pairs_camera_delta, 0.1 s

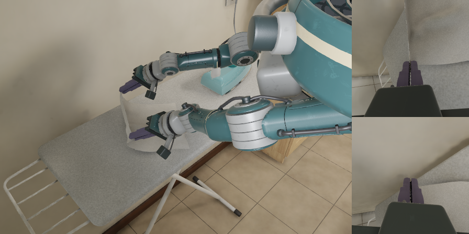R -184 -97 1049, -72 28 63, 69 42 59, 1. L -121 57 870, -71 24 67, 69 42 59, 2. Camera 1583, 0 -76 -65

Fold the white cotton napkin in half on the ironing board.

R: position x=+3 y=+4 z=+3 rotation rx=+0.0 ry=-0.4 rz=-0.3 grip=-1 | L: position x=+2 y=+4 z=+3 rotation rx=-0.3 ry=-0.3 rz=+0.5 grip=-1
